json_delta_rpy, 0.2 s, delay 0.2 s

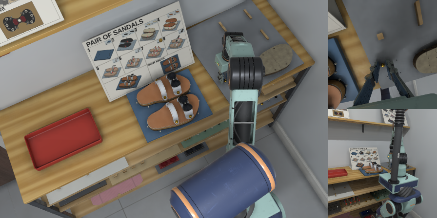R 459 -224 31, 0 0 -100, -3 -100 0, 23. Base. Camera -124 277 1428, 38 -13 -92, -44 -90 -5

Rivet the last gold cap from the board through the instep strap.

{"arm": {"position": {"x": 0.0, "y": 0.6, "z": -1.1}}}
